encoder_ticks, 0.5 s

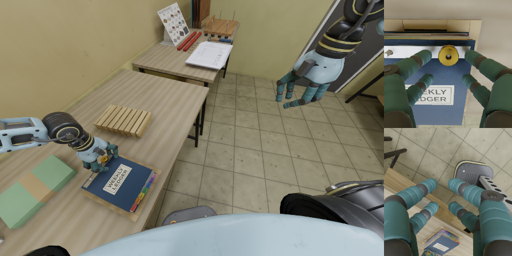R joints -15 102 42 117 -67 107 27, 358 -349 315, 0 0 -100, -99 -17 0, 12, tips 18 -21 131, 19 8 131, -19 8 131, -19 -21 131. L joints -42 123 20 123 -82 56 18, 385 288 77, 0 0 -100, 86 -51 0, 41, tips 19 28 131, 19 -28 132, -19 -28 131, -19 28 131. Torso joints 730. Base. Camera 125 -13 571, 58 -10 -80, -18 -98 0
1873,3208,2529,3381,1291,3269,2358,12,18,-21,131,19,8,131,-19,8,131,-19,-21,131,1569,3450,2280,3453,1112,2680,2255,41,19,28,131,19,-28,132,-19,-28,131,-19,28,131,730,0,0,2048

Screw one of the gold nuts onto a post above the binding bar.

1873,3208,2529,3381,1292,3269,2358,13,18,-21,131,19,8,131,-19,8,131,-19,-21,131,1556,3511,2276,3404,1168,2642,2948,40,19,28,131,19,-29,132,-19,-28,131,-19,28,131,730,0,0,2048
